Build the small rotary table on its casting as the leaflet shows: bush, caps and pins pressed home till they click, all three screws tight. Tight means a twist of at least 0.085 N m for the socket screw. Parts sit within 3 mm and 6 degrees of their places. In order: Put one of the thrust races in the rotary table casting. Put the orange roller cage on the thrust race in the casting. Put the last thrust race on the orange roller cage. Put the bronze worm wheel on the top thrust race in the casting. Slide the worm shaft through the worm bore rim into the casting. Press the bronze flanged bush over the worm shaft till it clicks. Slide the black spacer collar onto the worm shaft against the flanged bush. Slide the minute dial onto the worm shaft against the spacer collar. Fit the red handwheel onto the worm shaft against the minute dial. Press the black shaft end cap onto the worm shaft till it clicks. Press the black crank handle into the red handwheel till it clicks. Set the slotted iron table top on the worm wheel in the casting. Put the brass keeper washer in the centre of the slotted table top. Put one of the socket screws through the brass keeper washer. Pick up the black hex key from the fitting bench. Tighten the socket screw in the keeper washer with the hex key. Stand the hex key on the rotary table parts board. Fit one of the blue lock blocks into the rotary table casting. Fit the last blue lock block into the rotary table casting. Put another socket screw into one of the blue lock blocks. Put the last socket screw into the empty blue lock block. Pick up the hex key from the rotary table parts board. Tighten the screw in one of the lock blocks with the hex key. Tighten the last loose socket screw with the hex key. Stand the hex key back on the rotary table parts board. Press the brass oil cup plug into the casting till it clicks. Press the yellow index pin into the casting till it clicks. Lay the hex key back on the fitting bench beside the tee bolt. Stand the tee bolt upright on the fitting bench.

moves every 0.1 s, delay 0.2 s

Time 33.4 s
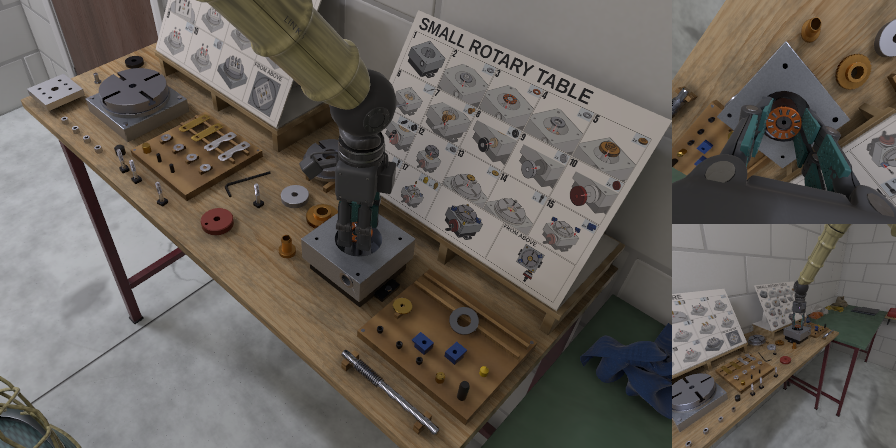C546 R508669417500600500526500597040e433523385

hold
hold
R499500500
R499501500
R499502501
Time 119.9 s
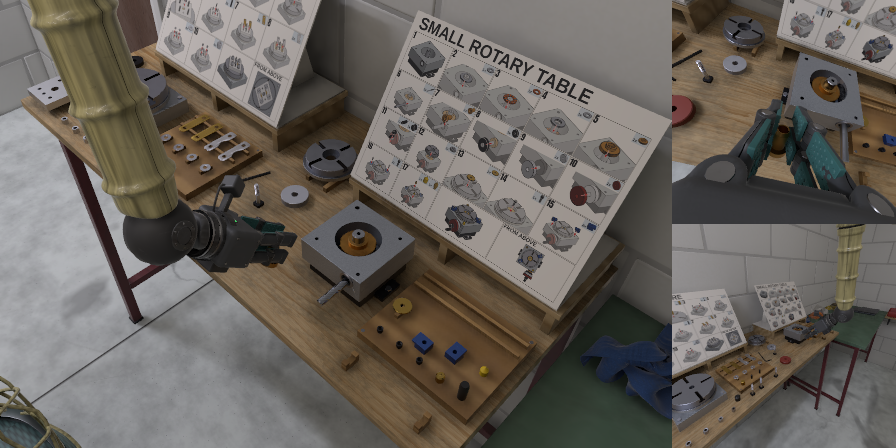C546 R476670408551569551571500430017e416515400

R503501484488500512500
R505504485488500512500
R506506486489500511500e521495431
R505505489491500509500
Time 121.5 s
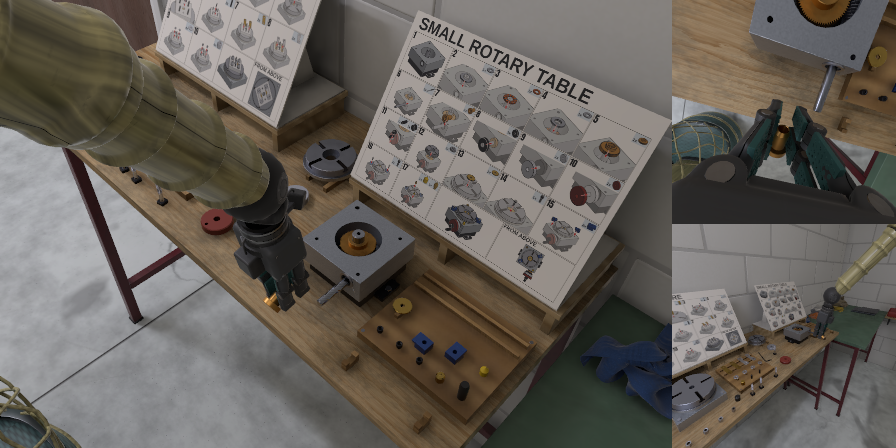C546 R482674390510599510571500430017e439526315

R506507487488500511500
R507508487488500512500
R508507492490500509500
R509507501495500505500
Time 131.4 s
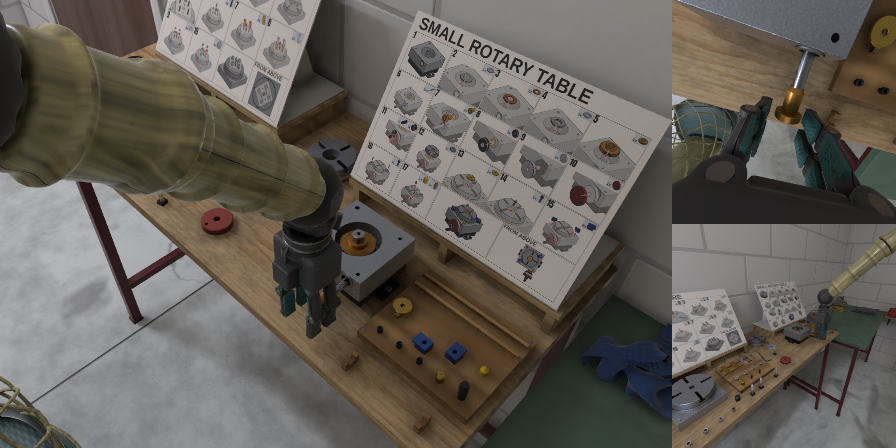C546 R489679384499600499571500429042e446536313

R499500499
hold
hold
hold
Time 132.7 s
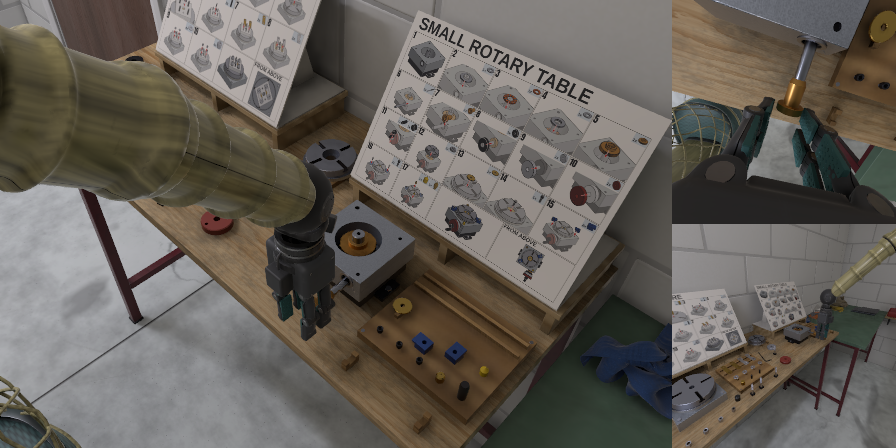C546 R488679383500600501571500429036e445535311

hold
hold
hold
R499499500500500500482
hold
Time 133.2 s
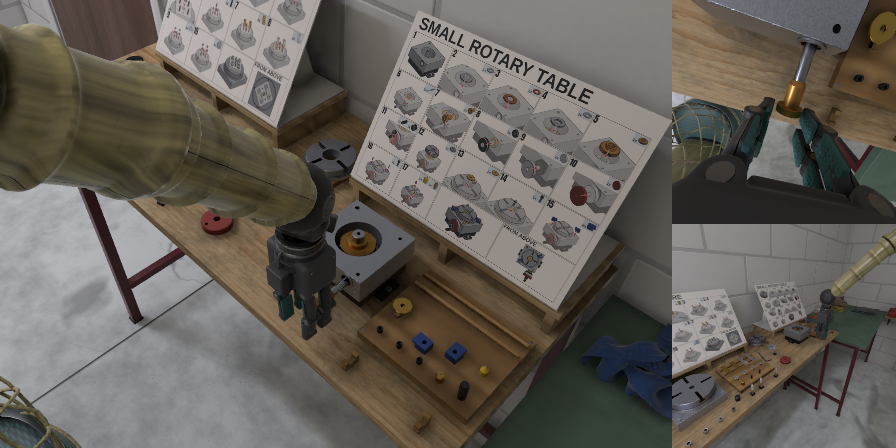C546 R488679383500600500571500429036e445535311

hold
hold
hold
hold
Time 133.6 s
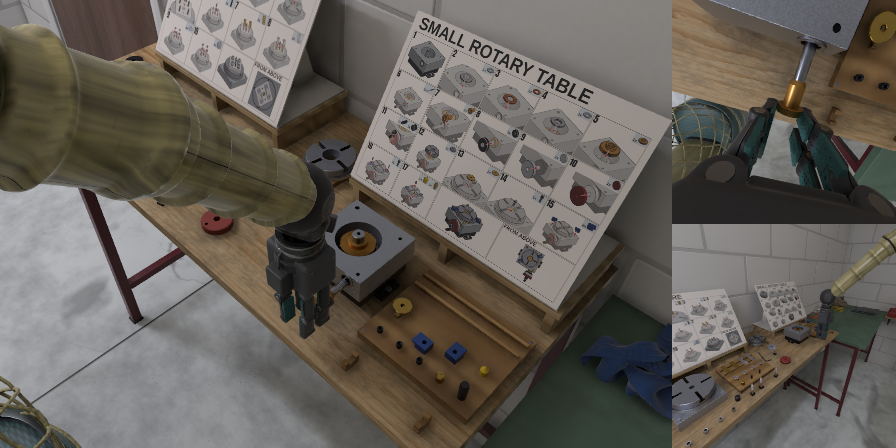C546 R488679383500600500571500429028e445535311

R500499501
R501499502
R503498503
R504498504
R504498505
R504498506
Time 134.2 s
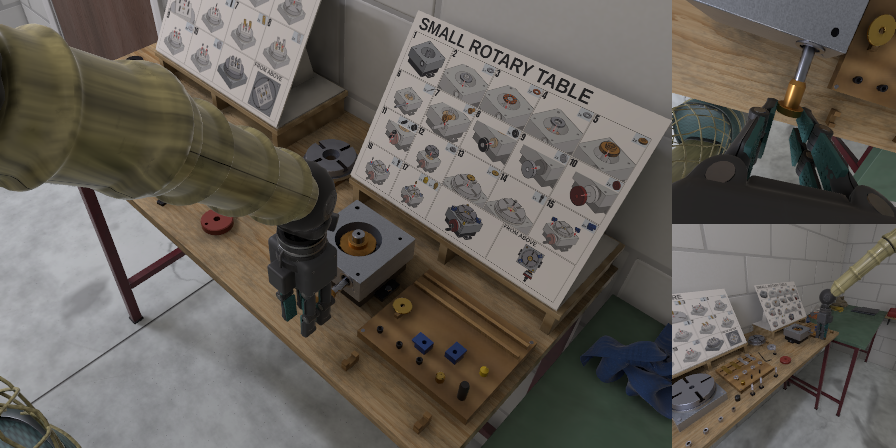C546 R489679384500600500571500429028e445535312

R505498506
R505498506
R504498505
R503498505
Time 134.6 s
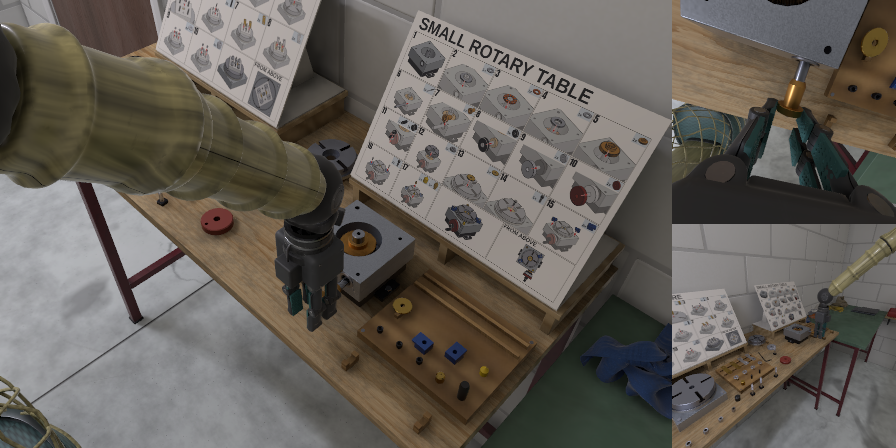C546 R491678386500600500571500429028e446536313

R502498504
R502498503
hold
hold
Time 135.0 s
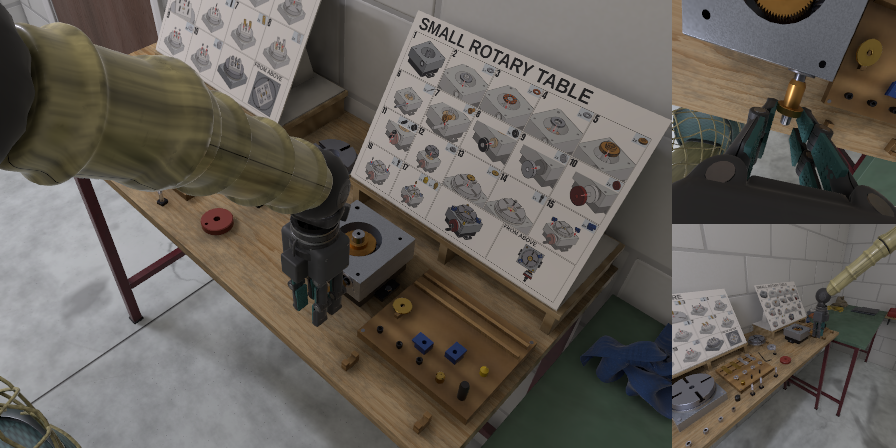C546 R493678388500600500571500429028e447537314

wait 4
R499499500
hold
hold
R500499501
R500499502
R501498503
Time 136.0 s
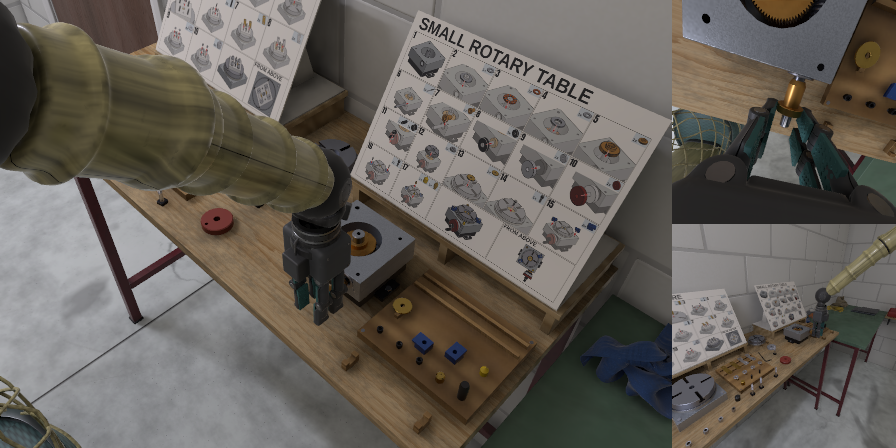C546 R493678388500600500571500429028e447537314

R502498503
R503498503
R503499504
R502499504
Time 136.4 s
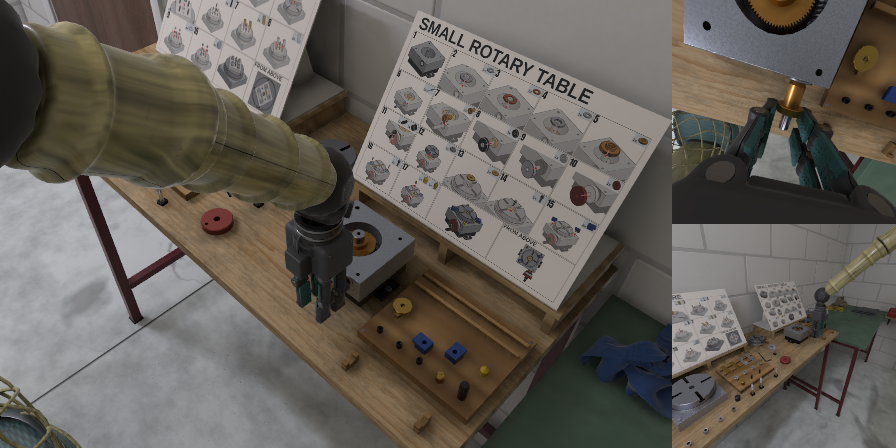C546 R494678389500600500571500429028e448537315

R502499503
R501498502
hold
hold
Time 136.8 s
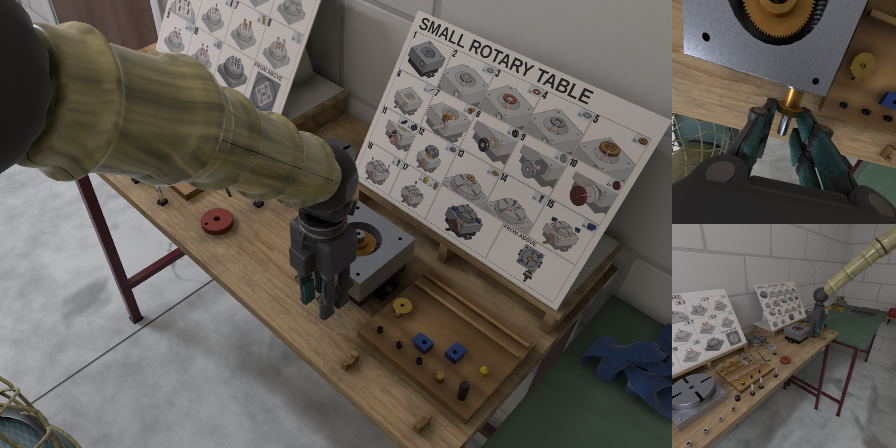C546 R495678391500600500571500429028e448538316

R500499501
hold
R501499502
R501498503
R501498503
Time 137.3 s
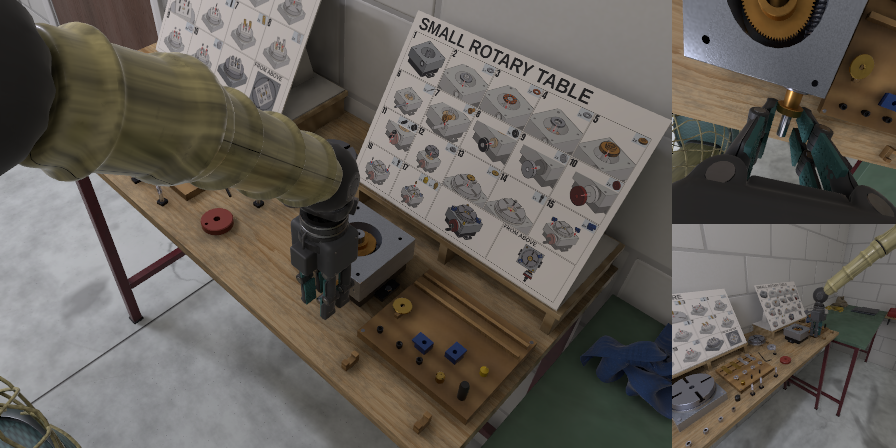C546 R495678391500600500571500429028e449538316

R502498502
R501499502
R500499502
hold
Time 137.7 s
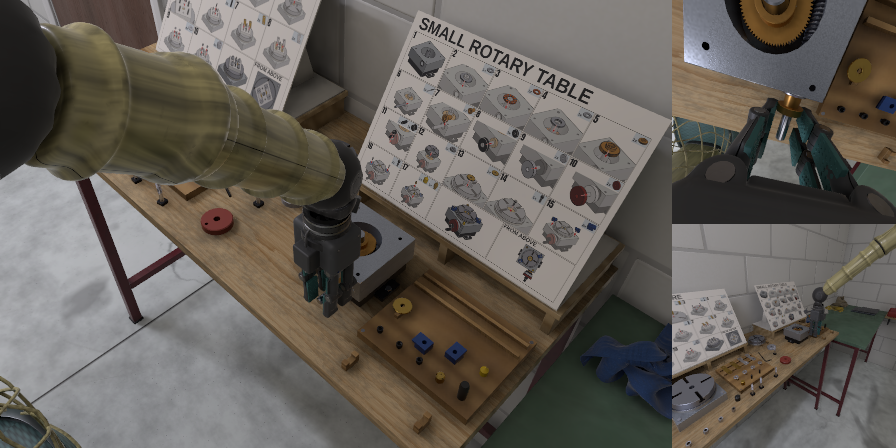C546 R496678392500600500571500429028e449539316

hold
R500499501
R501498501
R501498502
R501499502
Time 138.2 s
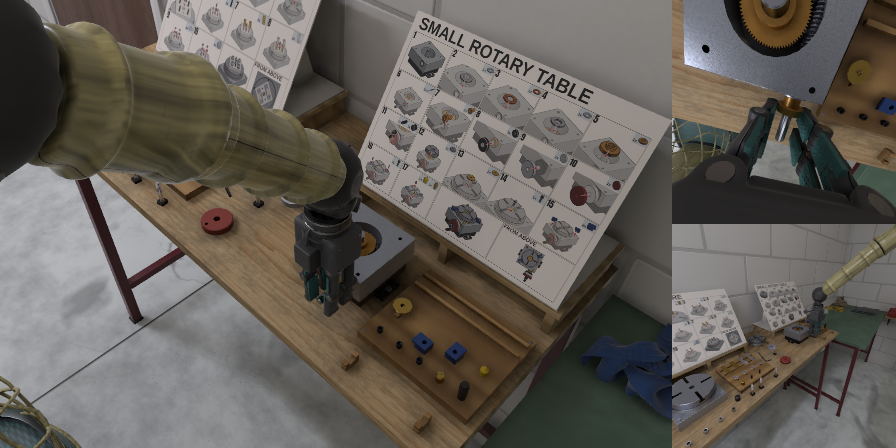C546 R497678392500600500571500429028e449539317

R501499502
R501498502
hold
R500499499
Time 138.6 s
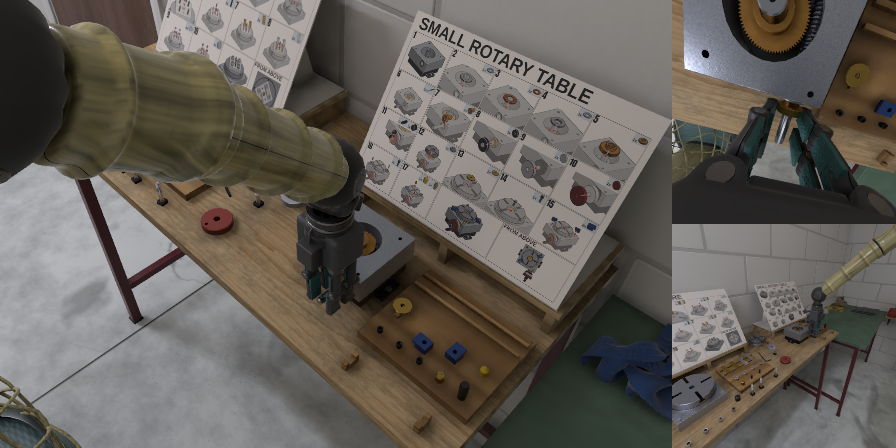C546 R497678393500600500571500429028e450539317

R499499500
hold
R499498500
hold
hold
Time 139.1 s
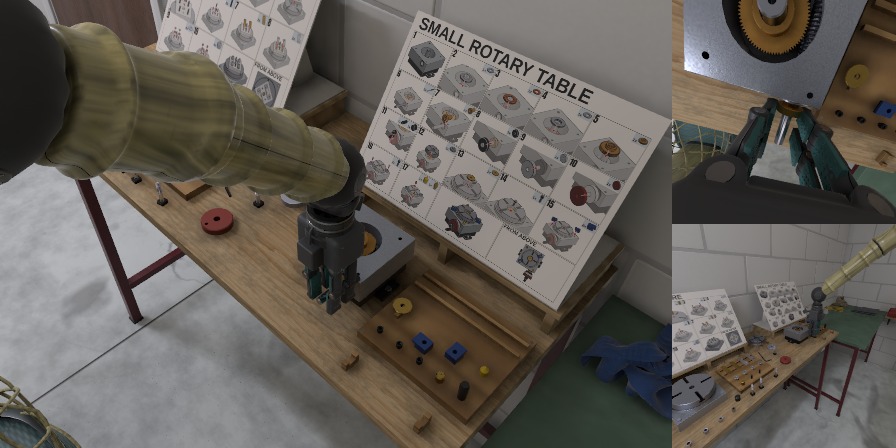C546 R498678393500600500571500429028e450539317

R500499500
R500499501
R501498502
R501498503
hold
R500499501
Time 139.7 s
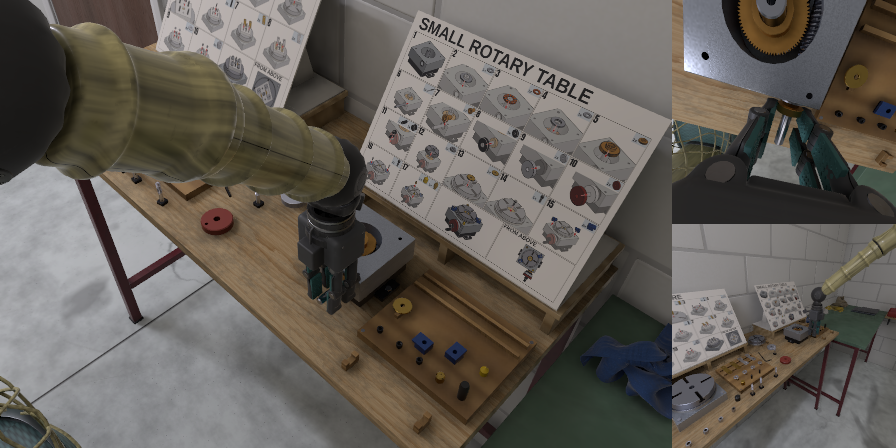C546 R498678393500600500571500429028e450540318

hold
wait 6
R500498501
hold
R500499502
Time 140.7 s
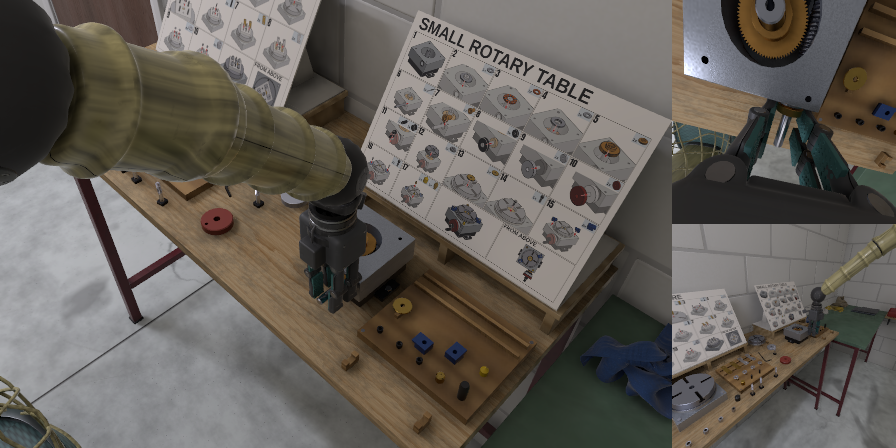C546 R498678394500600500571500429028e450540318

R501499502
R502498503
hold
R502499503
hold
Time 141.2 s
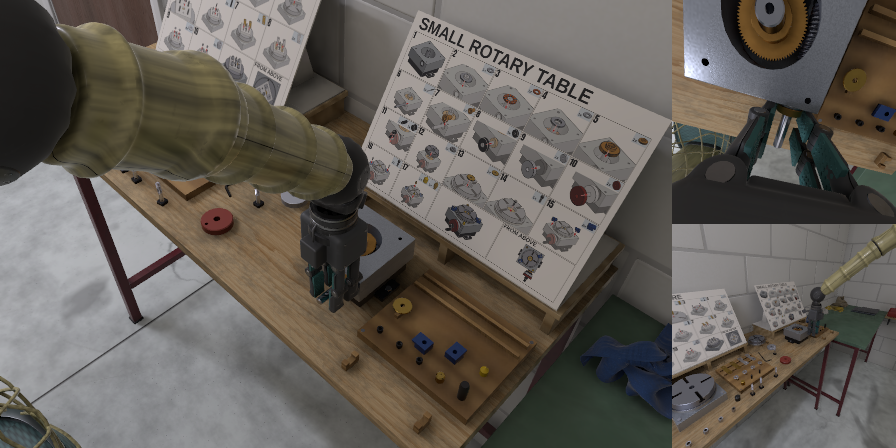C546 R499678394500600500571500429028e450540318

hold
hold
R502499503
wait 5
R501499502
R500499501
hold
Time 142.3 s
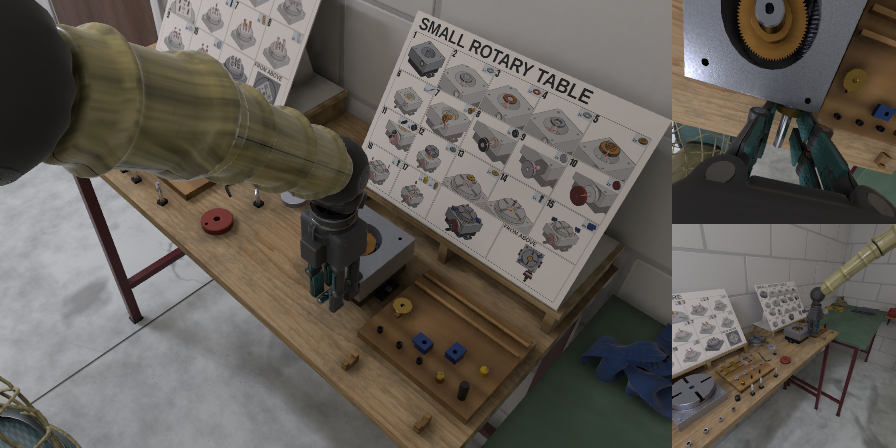C546 R499678394500600500571500429028e450540318

R499499500
R499499499
hold
R498499499
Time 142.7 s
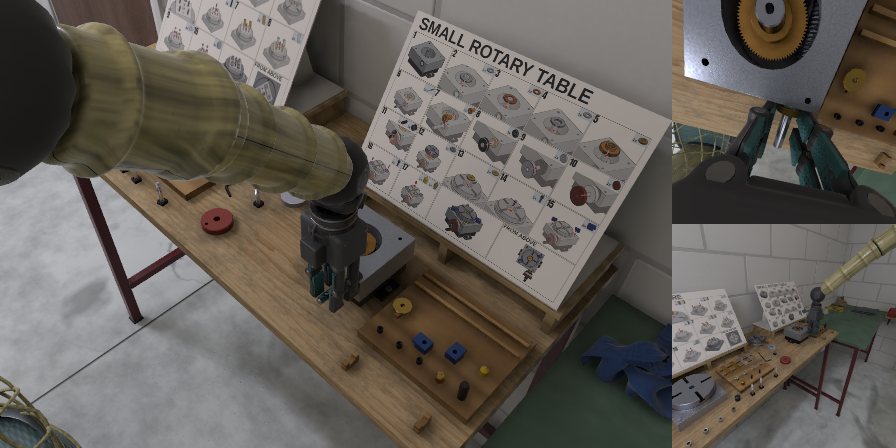C546 R499678394500600500571500429028e450540318

hold
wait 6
R498499499500500500530
hold
hold
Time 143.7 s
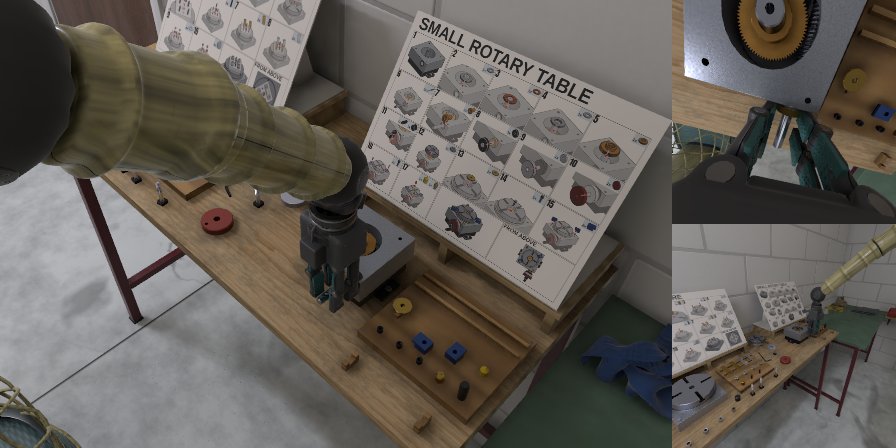C546 R499678394500600500571500429028e450540318

hold
R500500501
hold
hold
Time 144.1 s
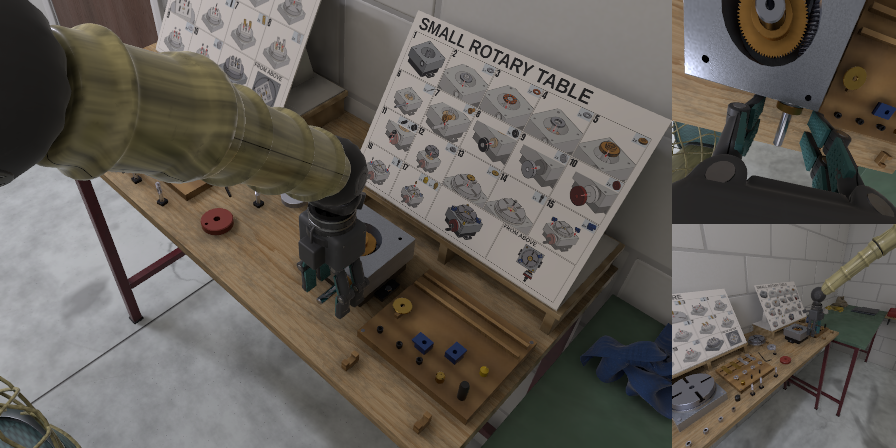C546 R498678393500600500571500429058e450540317

hold
R498492500e496494501
R497482500
R495468499
R491459500
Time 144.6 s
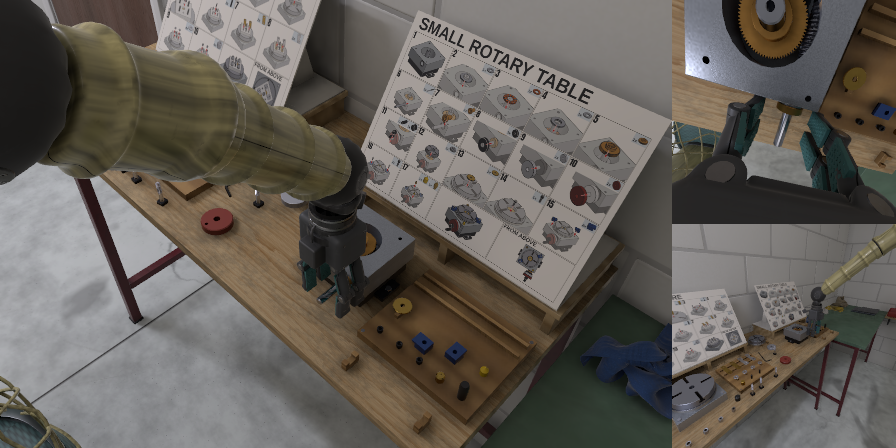C546 R498677394500600500571500429058e449539318

R483463512
R473474527499499500500
R467486536499498500500e492481525
R465492540
